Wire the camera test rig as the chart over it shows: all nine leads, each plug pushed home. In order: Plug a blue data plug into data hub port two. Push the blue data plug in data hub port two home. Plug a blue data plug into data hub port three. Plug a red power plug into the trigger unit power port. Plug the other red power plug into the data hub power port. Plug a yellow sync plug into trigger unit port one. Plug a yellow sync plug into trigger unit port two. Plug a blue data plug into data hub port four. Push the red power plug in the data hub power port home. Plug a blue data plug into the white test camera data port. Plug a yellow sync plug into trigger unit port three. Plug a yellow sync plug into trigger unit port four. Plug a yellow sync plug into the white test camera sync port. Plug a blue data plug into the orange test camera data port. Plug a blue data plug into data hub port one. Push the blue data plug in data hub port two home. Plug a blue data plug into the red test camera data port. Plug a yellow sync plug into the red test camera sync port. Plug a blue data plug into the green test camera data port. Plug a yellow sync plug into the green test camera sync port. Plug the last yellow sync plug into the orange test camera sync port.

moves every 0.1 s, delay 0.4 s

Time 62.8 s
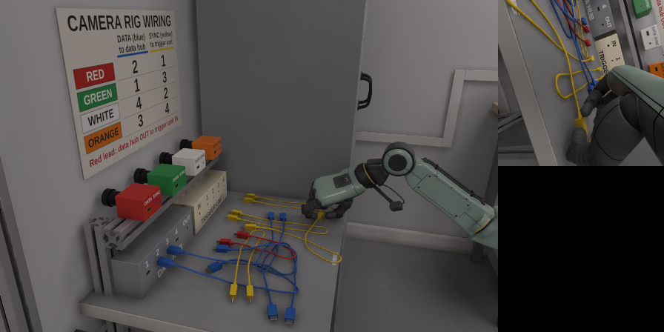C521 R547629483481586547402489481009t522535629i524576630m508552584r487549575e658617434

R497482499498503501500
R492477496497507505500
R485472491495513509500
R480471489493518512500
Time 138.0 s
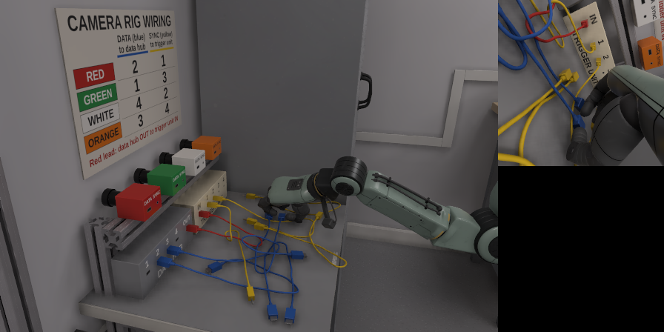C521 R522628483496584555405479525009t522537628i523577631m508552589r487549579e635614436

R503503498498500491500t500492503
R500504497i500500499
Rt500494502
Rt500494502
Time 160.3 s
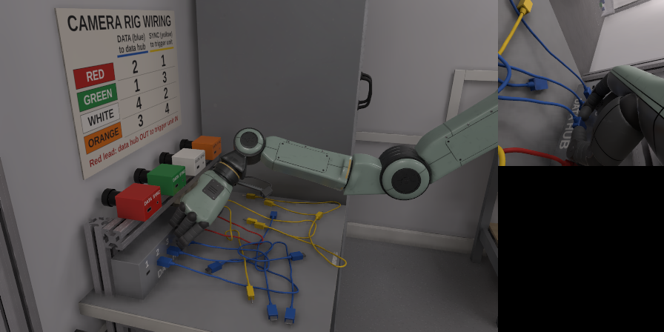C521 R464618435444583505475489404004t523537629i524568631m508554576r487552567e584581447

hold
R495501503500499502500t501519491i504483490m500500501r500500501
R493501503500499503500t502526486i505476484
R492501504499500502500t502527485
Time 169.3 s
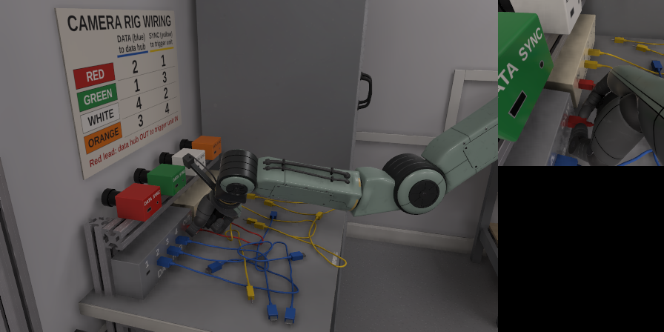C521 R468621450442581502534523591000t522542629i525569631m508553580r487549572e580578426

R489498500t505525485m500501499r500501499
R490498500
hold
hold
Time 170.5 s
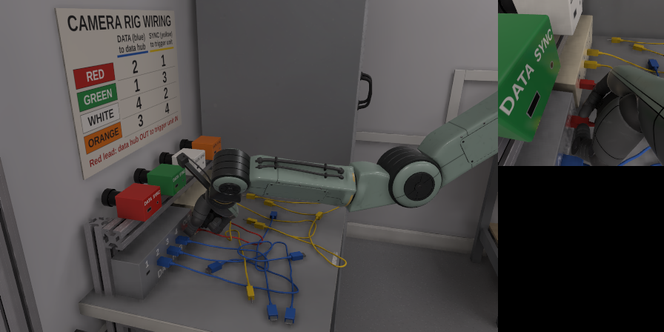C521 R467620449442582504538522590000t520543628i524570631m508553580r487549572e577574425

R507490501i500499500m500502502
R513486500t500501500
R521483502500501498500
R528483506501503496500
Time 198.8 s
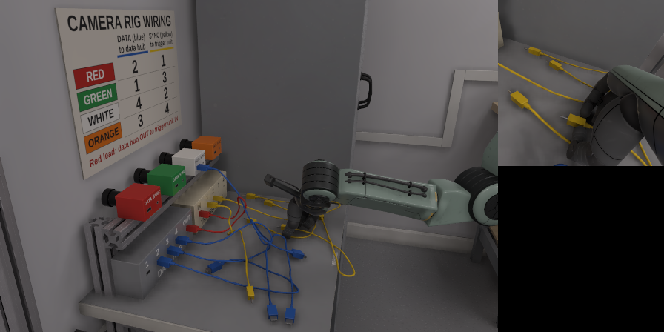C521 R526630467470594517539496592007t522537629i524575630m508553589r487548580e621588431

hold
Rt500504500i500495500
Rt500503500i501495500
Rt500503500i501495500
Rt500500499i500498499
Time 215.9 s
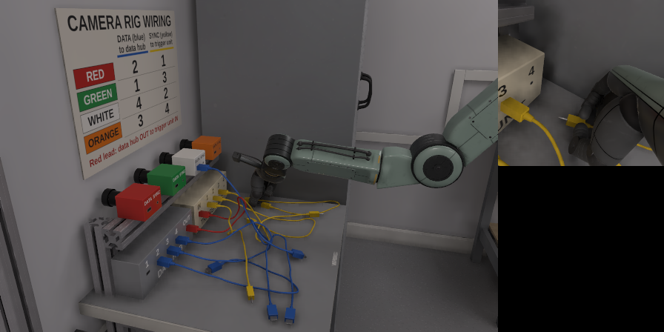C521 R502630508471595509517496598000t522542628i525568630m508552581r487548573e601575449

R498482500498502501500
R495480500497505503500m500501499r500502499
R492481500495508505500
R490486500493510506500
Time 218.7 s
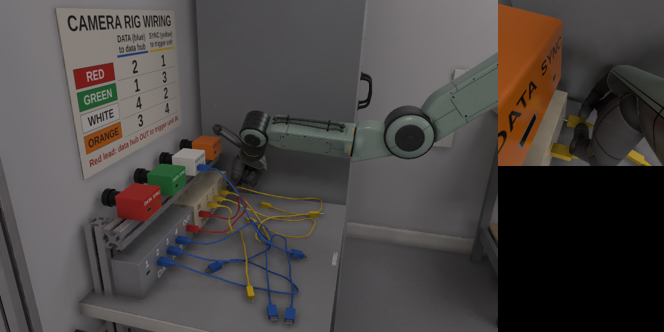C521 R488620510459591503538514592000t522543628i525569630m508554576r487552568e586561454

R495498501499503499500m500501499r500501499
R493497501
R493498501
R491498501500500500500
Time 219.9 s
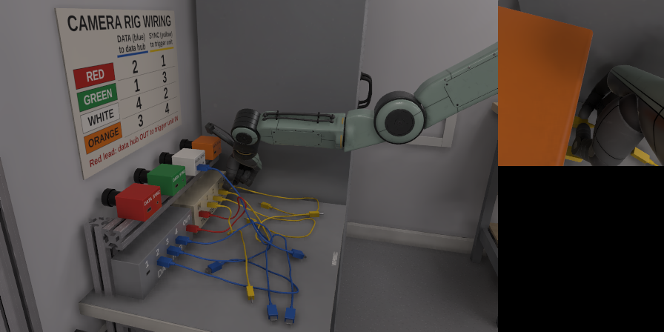C521 R485620510461592503541514590000t519544627i524569631m508555576r487552567e580553455

R501499501t501500500i500499500
R502500501t500499500i500501500
R503500500
Rt500499500i500501500
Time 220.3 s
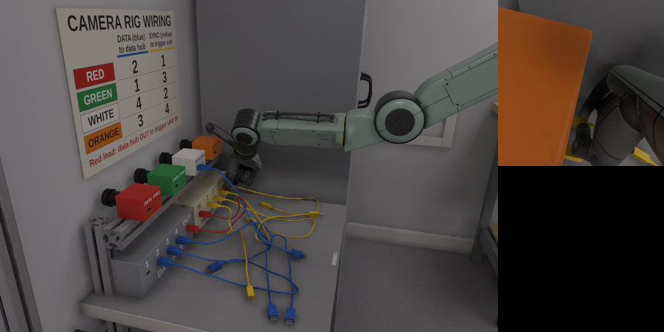C521 R485620510460592503541515590000t519544628i524569631m508555576r487552567e580553455

R502499500t500499500i500501500
R502496500t500495499i500505499m500500501r500500501
R504492500t502494500i500505499m500499506r500498505
R509488499t503496501m500499507r500499506
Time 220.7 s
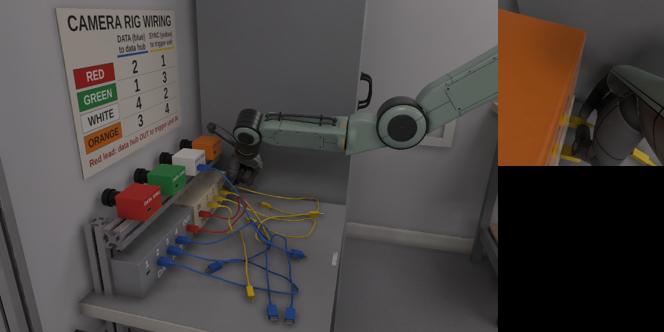C521 R486620510460592503540515590001t519542628i524571632m508555576r487552567e582555455

R515486497t503499501m500500507r500499506
R521486489501501499500m500500507r500499506
R526486479501502497500i500499500m500499506r500498505
R528487468502503496500m500499505r500498505
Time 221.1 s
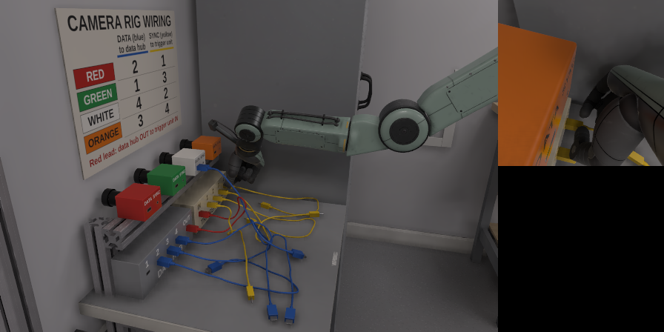C521 R487617510460592503540514590008t520537628i524575631m508554579r487551570e583557455

R528488461503504495500
R522492457504505494500
R513497455504506493500m500500501
R501505456504506492500
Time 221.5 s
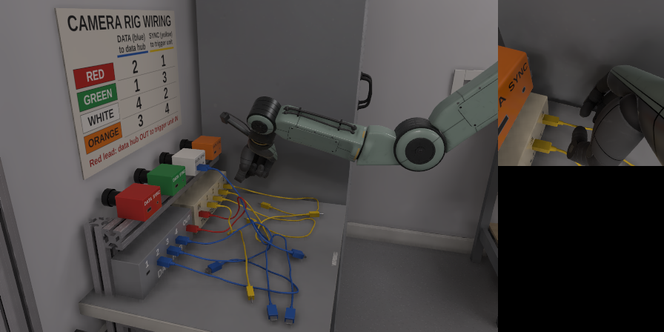C521 R497610504462592505542512590008t522537628i524576631m508553587r487549577e591566451

R492512459504506493500
R490519469503505495500
R494523482502503496500
R498515493
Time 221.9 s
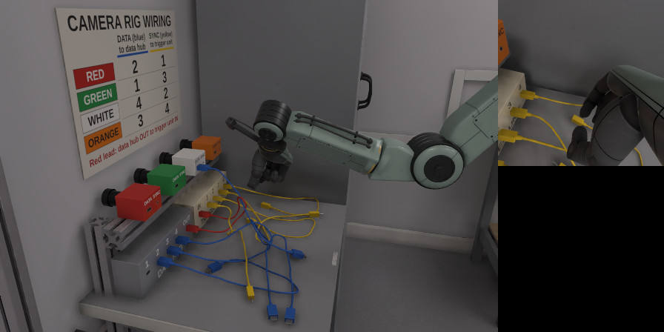C521 R506608485471595513550503587007t522537628i524575631m508553589r487548580e595572441

R499504498
hold
hold
R498509499499505500500
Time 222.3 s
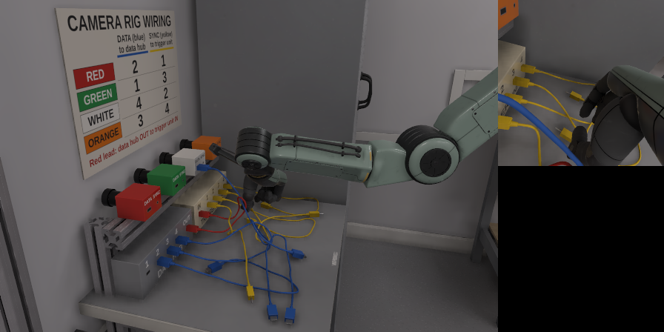C521 R503616474479596520555495583007t522537628i524575631m508553590r487548580e588566434

R496518498500509500500
R496518498500509500500
R497516498500507501500
R499514499
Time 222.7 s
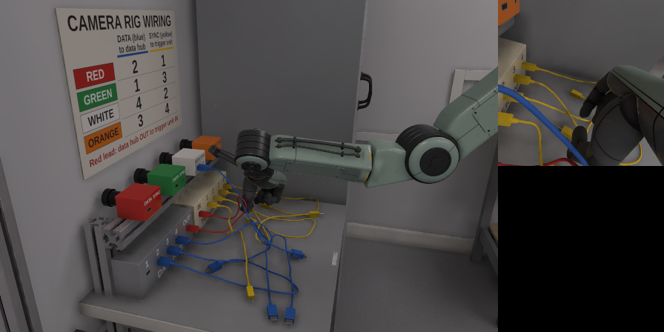C521 R503617474479596520556495583007t522537628i524575631m508553590r487548580e588566433

R501512500499501500500
R503508503
R505505507
R506507506i499501500
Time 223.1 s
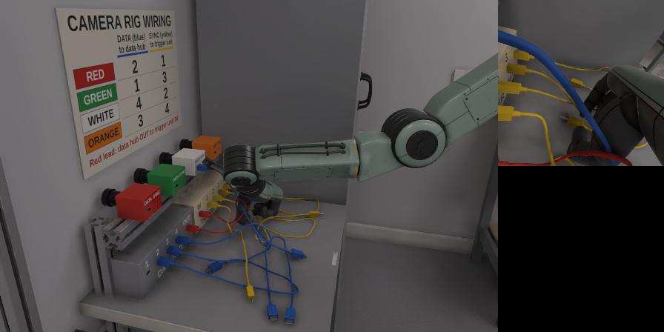C521 R502625473481596522566495575007t522537628i524575631m508553590r487548580e580557433

R504509504
R502509501i499503502
Ri499502502
hold
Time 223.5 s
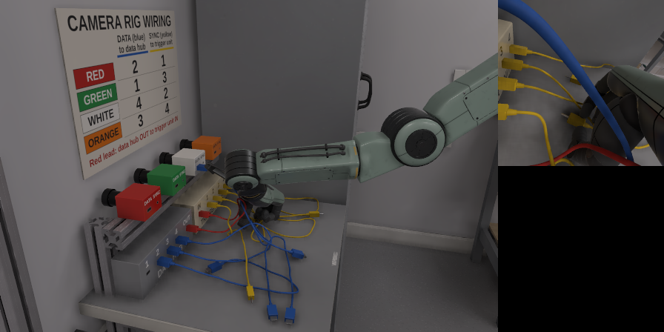C521 R503628475481596522566496575006t522537628i524573629m508553590r487548580e580557434

Rt500499501
hold
R500501500t500501501i500499501
Rt500504500i501495500
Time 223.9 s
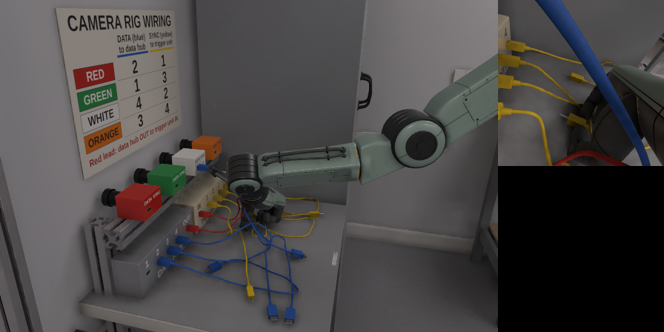C521 R504630475481596522566496575007t522538628i524576631m508553590r487548580e581558435

hold
Ri501494499
Rt500502501i501494500
Ri500495500
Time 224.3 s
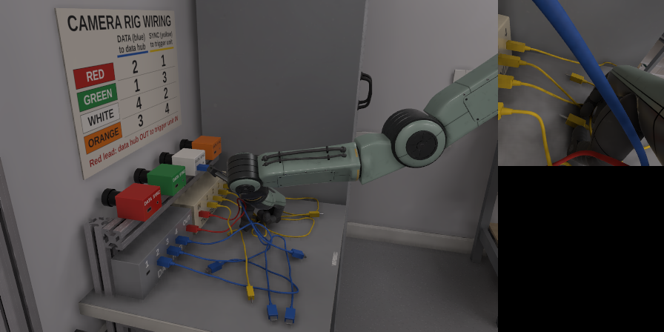C521 R504630475481596522566496575007t522538628i523576631m508553590r487548580e581558435

Rt500500499i500498499
Rt501505497i501493496m500500497r500500497
Rt501510495i502490494m500499496r500500496
Rt501511496i502489495
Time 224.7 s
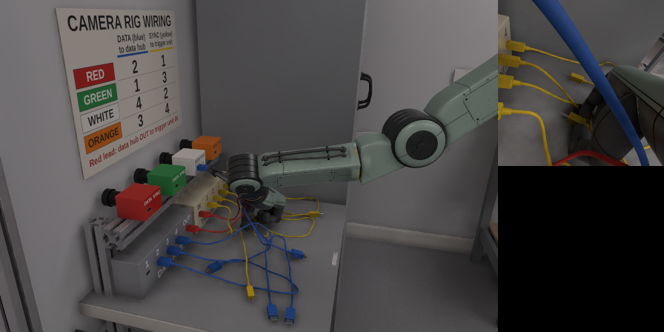C521 R504630475481596522566496575001t522541629i525570631m508553590r487548580e581558435

Rm500500496r500500496
Rm500500496
Rm500500496r500500497
Rm500500496r500501497
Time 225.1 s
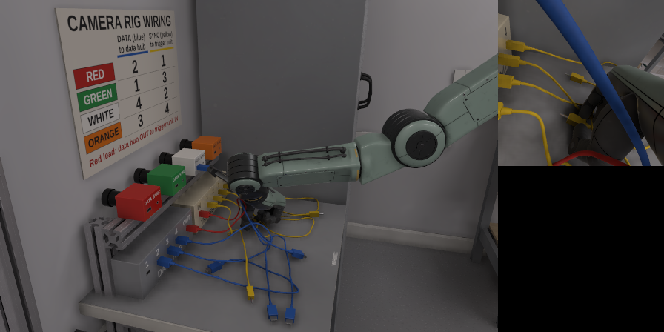C521 R504630475481596522566496575000t522541628i525568630m508552587r487548577e581558435

hold
R500500500m500500496r500501497
R499497500
R498493501t501509496i502491495m500501497r500501497
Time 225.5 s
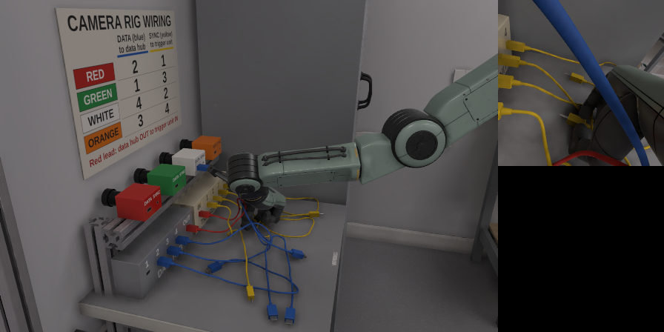C521 R504630475481596522566496575000t522542628i525568631m508552582r487548573e581558435

R496490501t501506498i501493497m500501498
R494489502501499501500t501505498i501494497r500501498
R493487503502498503500m500501499r500502499
R493485503502497505500
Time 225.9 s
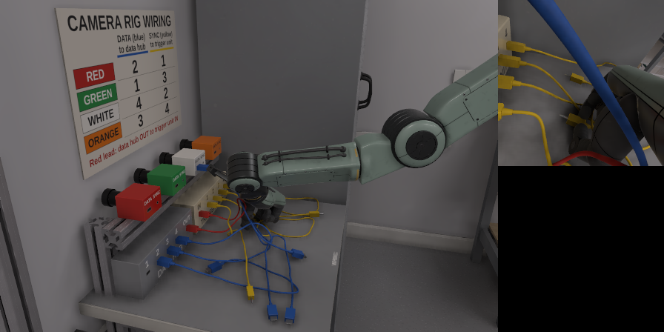C521 R504629475481596522566496575000t522542628i525568631m508552578r487550570e581558435

R493483503502495507500
R494482504503493509500t501506498
R495482504504493510500t501507497i501493496
R495483504504494509500t501508497i501492496
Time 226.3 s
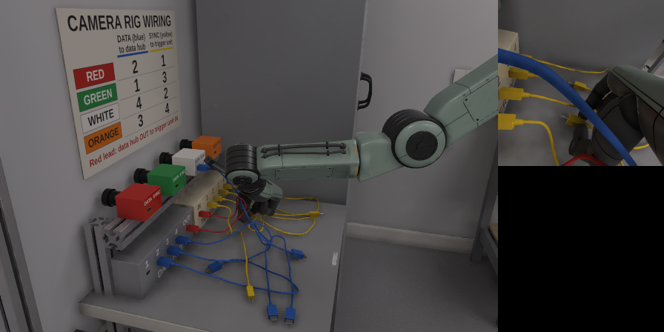C521 R501624476478595523565497576000t522542628i525568631m508554576r487552567e581558435

R497489502503496506500t501509496i501491495
R499497501t502508497i502492496
Rt501507497i501493496
Rt501505498i501494497
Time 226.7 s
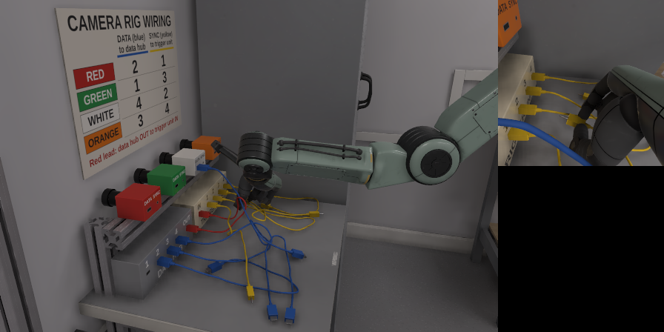C521 R497616478463590524557502582000t522542628i525568631m508554576r487552567e589567434

hold
R501497500499500500500
R501485502495497499500
R502473504491494498500
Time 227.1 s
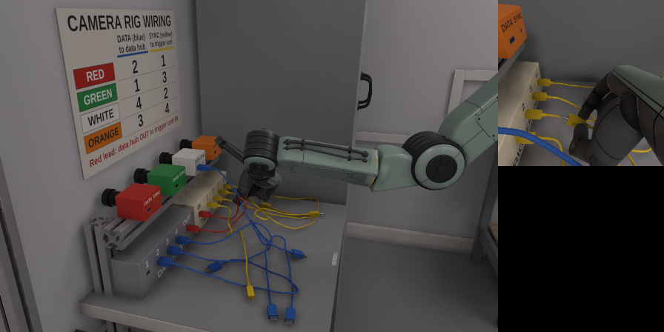C521 R496614478460588525555502584000t522542628i524568631m508554576r487552567e592569434

R503467504490492497500t501506498
R503467503489492497500
R501468500488492497500t501507497i501493496
R500470497488492497500t502508497i502492496
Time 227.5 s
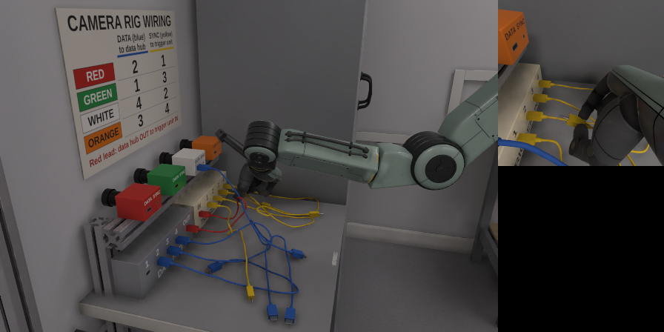C521 R497609479460590519552506585000t522542628i524568631m508554576r487552567e592570435

R497473492489492497500t502509496i502491495
R493478489490492497500t502510496i502490495
R486488489493495498500t502511495i502489494
R479497492496498499500t502510496i502490495
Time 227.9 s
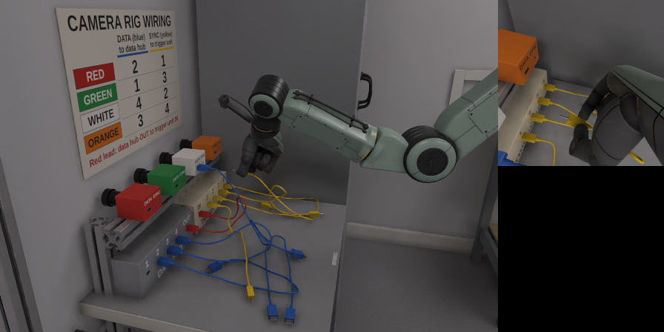C521 R498595478462593498542519589000t521542628i524568631m508554576r487552567e591568440

R475501497t501509496i501491495
R475503503t502510496i501490495
R479503506t502511495i501489494
R485502505
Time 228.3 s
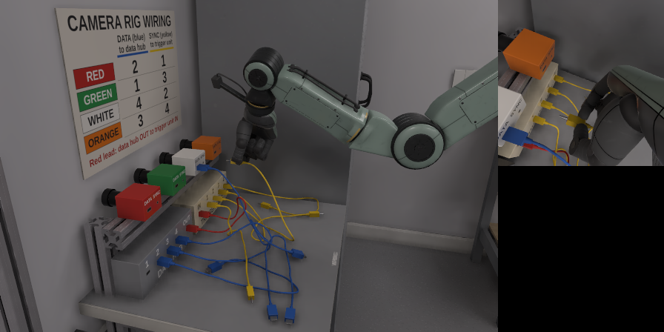C521 R493588473466593483534529589000t522542628i525568631m508554576r487552567e585562443

R492501503500500501500
Rt502509496i502490495
Rt502508496i502491495
Rt502505498i501494497
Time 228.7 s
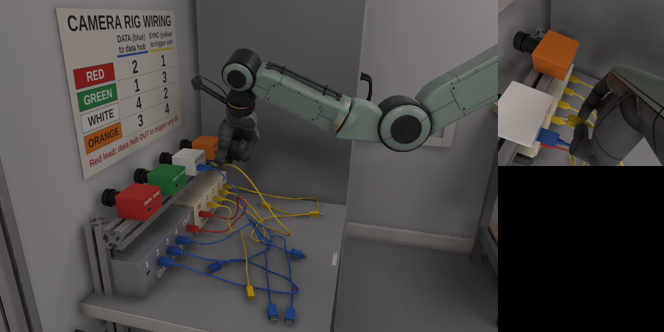C521 R483589474467593482534530589000t521542629i525568631m508554576r487552567e578553444

hold
hold
hold
hold
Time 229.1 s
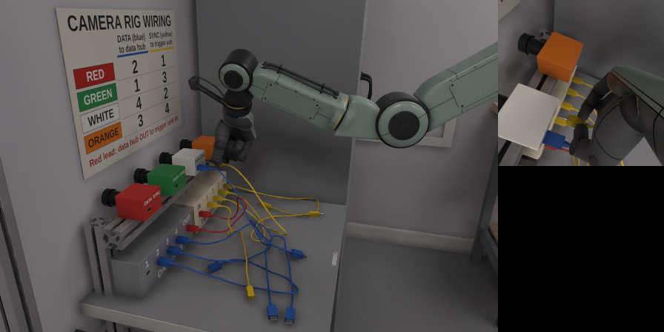C521 R482589474466592482534530589000t521542629i525568631m508554576r487552567e577551444

R498500500499500498500
R496499501499500497500
R495498502500500498500
R495499502500500499500
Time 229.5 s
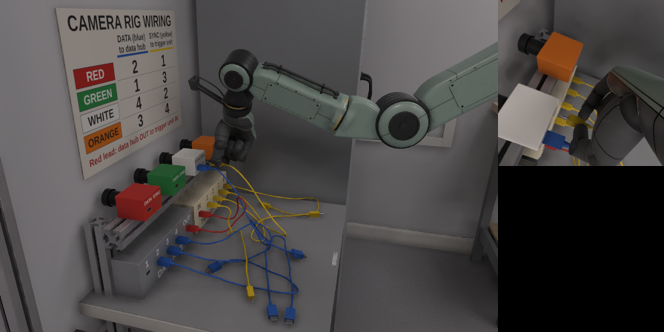C521 R482589474466592482534530589000t522542629i525568631m508554576r487552567e577551444

R495500501
R494499501
hold
Rt502506497i501494496
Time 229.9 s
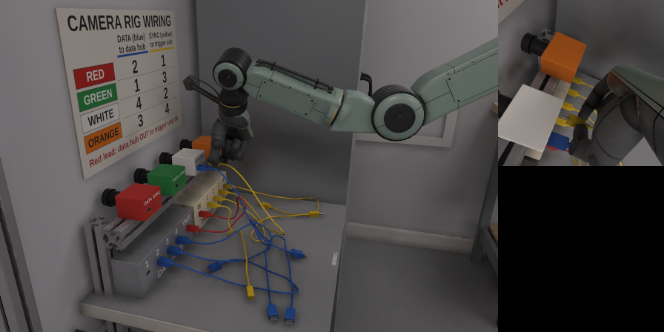C521 R480589475469593481535529589000t522542629i525568631m508554576r487552567e574547445

Rt502507497i501493496
Rt502508496i501492495
Rt502511495i502488494m500500501r500499501
Rt504519491i504482489
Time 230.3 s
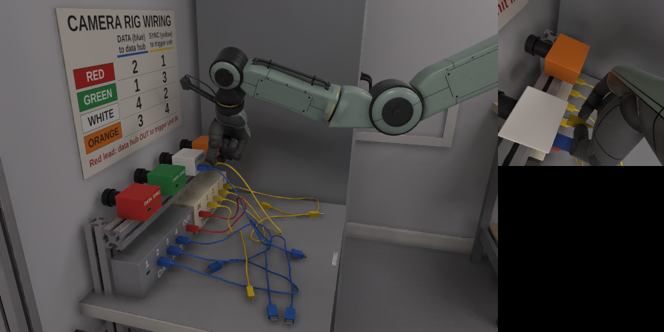C521 R479589475469593481535530589000t521542629i525568631m508554576r487552567e573545445

Rt505525486i506477484
R497501501501500503500i505476483
R496501501502500506500i506476483
R495501501m500500499r500500499
R493499500
